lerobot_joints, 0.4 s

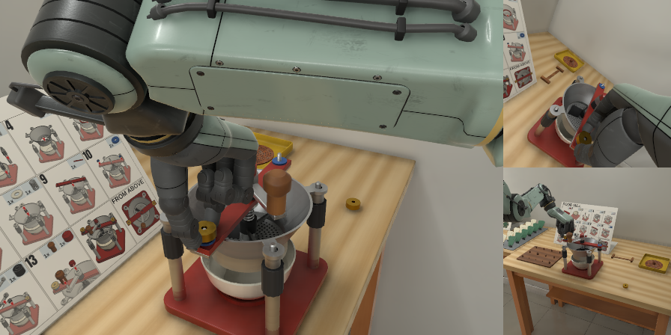R joints -28 37 56 -36 -102 102, 672 172 186, 1 0 -100, 20 -98 0, 10, tips 20 35 148, 21 75 150, 8 53 76, -14 51 68. Torso joints 840. Base. Camera 386 444 482, 54 -68 -50, -79 -61 -2
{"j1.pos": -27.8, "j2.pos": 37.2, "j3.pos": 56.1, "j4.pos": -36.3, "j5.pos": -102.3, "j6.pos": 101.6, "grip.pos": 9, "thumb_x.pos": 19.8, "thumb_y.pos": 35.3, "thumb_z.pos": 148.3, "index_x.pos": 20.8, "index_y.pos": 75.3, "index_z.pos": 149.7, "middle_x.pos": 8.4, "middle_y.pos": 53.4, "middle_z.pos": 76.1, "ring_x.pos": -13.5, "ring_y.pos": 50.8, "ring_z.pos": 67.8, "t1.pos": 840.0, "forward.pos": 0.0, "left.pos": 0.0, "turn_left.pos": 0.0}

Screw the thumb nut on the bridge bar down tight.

{"j1.pos": -27.3, "j2.pos": 42.1, "j3.pos": 47.2, "j4.pos": -33.7, "j5.pos": -105.0, "j6.pos": 112.2, "grip.pos": 0, "thumb_x.pos": 21.2, "thumb_y.pos": 47.6, "thumb_z.pos": 145.0, "index_x.pos": 22.9, "index_y.pos": 61.1, "index_z.pos": 145.4, "middle_x.pos": 8.3, "middle_y.pos": 52.9, "middle_z.pos": 76.3, "ring_x.pos": -13.5, "ring_y.pos": 50.5, "ring_z.pos": 68.2, "t1.pos": 839.9, "forward.pos": 0.1, "left.pos": 0.0, "turn_left.pos": 0.0}
